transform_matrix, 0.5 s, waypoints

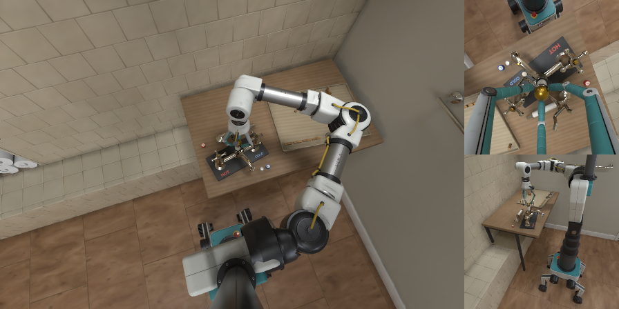R 450 -165 945, 0 -1 -100, 83 55 0, 36, tips 0 -24 199, 20 12 199, -21 12 200. Base. Camera 84 -25 1816, 34 -10 -93, -30 -95 0
matrix: -0.554 0.833 -0.001 0.450 0.833 0.554 -0.006 -0.165 -0.004 -0.004 -1.000 0.945; gripper: 0.036; thumb: 0.000 -0.024 0.199; index: 0.020 0.012 0.199; middle: -0.021 0.012 0.200
base: 0.000 0.000 0.000

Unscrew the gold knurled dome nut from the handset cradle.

matrix: 0.647 0.763 0.006 0.451 0.763 -0.647 -0.004 -0.164 0.001 0.007 -1.000 0.944; thumb: 0.000 -0.025 0.199; middle: -0.021 0.012 0.199
